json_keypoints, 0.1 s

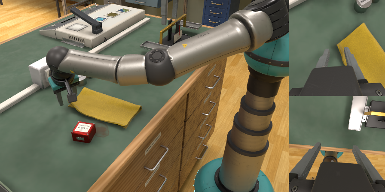R 388 -36 225, 0 0 -100, 0 -100 0, 80. L 544 392 49, 35 -30 -89, -47 -88 11, 36. Camera -73 922 602, 42 -70 -57, -86 -51 0
{"right": {"points": [387.9, -35.7, 344.7, 387.9, 14.3, 224.7, 387.9, -85.7, 224.7]}, "left": {"points": [501.9, 427.8, 155.5, 530.9, 366.9, 52.4, 557.3, 416.2, 46.0]}}

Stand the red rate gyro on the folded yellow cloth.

{"right": {"points": [388.0, -35.8, 344.7, 387.9, 14.2, 224.7, 387.9, -85.8, 224.7]}, "left": {"points": [495.1, 431.4, 179.4, 521.4, 368.1, 75.2, 549.6, 429.0, 67.3]}}
